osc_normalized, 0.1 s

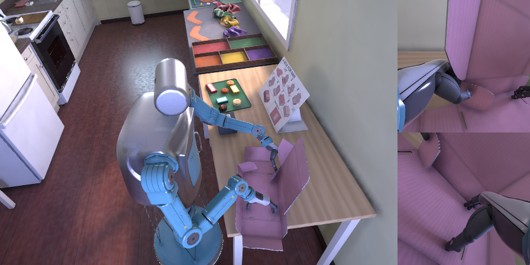R 432 -97 15, 2 -6 -100, 100 -3 2, 96, tips 16 -11 122, 21 106 124, 4 106 125. L 531 106 61, -3 -82 -57, -100 4 1, 13, tips 15 -33 123, 21 -63 124, 4 -59 127. Base. Camera 314 -747 1166, -14 70 -70, 99 10 -9

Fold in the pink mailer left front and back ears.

[-0.007, 0.005, 0.144, 0.000, 0.000, 0.000, -1.00, 0.000, 0.000, 0.000, 0.000, 0.000, 0.000, 0.000, 0.000, 0.000, 0.008, 0.081, 0.006, 0.000, 0.000, 0.000, 0.51, 0.000, 0.051, 0.005, 0.000, -0.051, 0.006, 0.000, -0.064, -0.005, 0.000, 0.000, 0.000]
